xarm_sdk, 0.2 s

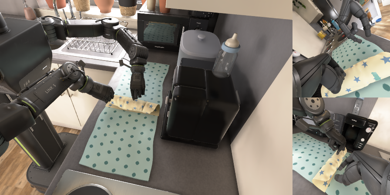R 450 -7 101, -2 43 -90, 100 2 -1, 6, tips 12 26 105, 13 52 105, 6 36 62, -8 34 55, -18 33 50. L 553 39 66, 1 -14 -99, -21 97 -14, 0, tips 18 -37 67, 15 -39 104, 5 -37 63, -8 -34 56, -19 -32 50. Camera 709 -511 615, -13 71 -69, 98 21 3
right.set_servo_cartesian([450.3, -6.9, 100.8, -179.1, -25.3, 90.5])
right.set_gripper_position(59)
right.move_thumb(12.4, 26.1, 104.5)
right.move_index(12.8, 52.1, 105.4)
right.move_middle(5.5, 36.4, 62.4)
right.move_ring(-8.2, 33.7, 55.4)
right.move_little(-17.9, 33.1, 50.3)
left.set_servo_cartesian([553.2, 39.4, 66.1, -172.1, -1.3, -167.9])
left.set_gripper_position(0)
left.move_thumb(17.7, -37.0, 67.4)
left.move_index(14.6, -39.5, 104.3)
left.move_middle(5.1, -36.5, 62.6)
left.move_ring(-8.1, -33.7, 55.9)
left.move_little(-18.5, -32.5, 50.3)

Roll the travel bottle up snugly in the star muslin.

right.set_servo_cartesian([450.6, -7.0, 100.6, -179.1, -25.3, 90.5])
right.set_gripper_position(58)
right.move_thumb(12.4, 26.2, 104.5)
right.move_index(12.7, 52.1, 105.4)
right.move_ring(-8.2, 33.6, 55.4)
right.move_little(-17.8, 33.1, 50.3)
left.set_servo_cartesian([554.0, 30.3, 64.9, -172.1, -1.3, -167.9])
left.move_thumb(17.3, -37.6, 67.1)
left.move_index(13.6, -44.2, 105.2)
left.move_middle(5.2, -36.7, 62.5)
left.move_ring(-8.1, -33.7, 55.8)
left.move_little(-18.3, -32.5, 50.6)
